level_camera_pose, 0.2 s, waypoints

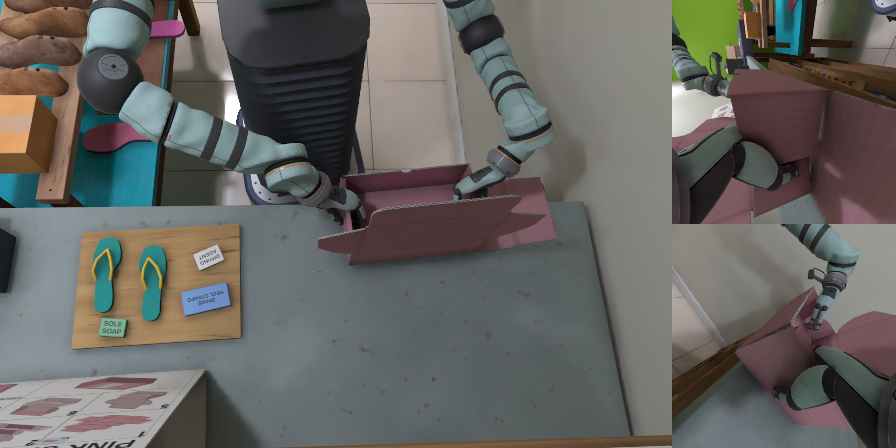R 46 953 348, 0 97 -26, 100 0 3, 4, tips 14 41 102, 18 57 105, 2 58 104. L 292 947 351, 7 70 -71, 99 0 10, 0, tips 14 -34 104, 18 -43 105, 3 -43 104. Base. Camera 981, 3 94 34, 100 -4 0
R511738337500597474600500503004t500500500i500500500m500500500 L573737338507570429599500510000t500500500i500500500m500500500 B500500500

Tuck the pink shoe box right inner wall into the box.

R512743337502597474600499503001t503522488i500497499m501488495 L573737337507571430600500510000t502475487i497519490m501506497 B499500500
